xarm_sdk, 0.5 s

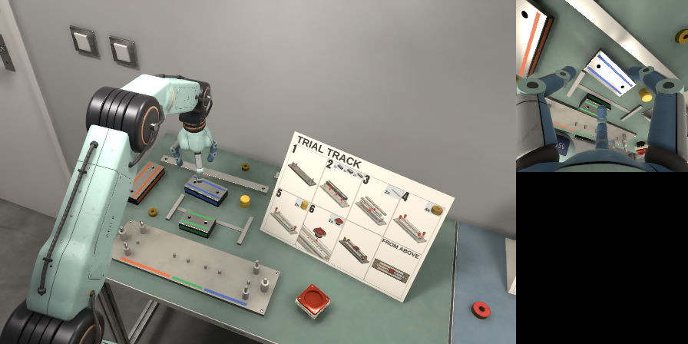R 607 53 104, 0 0 -100, 8 -100 0, 84, tips 0 -50 147, 43 25 146, -43 25 146. Base. Camera -196 -371 1011, 67 20 -71, 34 -94 6
arm.set_servo_cartesian([606.8, 53.0, 104.1, 180.0, 0.3, 4.9])
arm.set_gripper_position(502)
arm.move_thumb(0.0, -50.2, 146.5)
arm.move_index(42.9, 25.1, 146.3)
arm.move_middle(-43.2, 24.9, 146.4)
base.move(0.0, 0.0, 0.0)

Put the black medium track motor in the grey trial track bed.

arm.set_servo_cartesian([607.2, 53.0, 81.4, 179.9, -0.1, -6.4])
arm.set_gripper_position(503)
arm.move_thumb(0.0, -49.7, 146.2)
arm.move_index(43.0, 25.3, 146.4)
arm.move_middle(-43.0, 25.3, 146.4)
base.move(0.0, -0.2, 0.0)
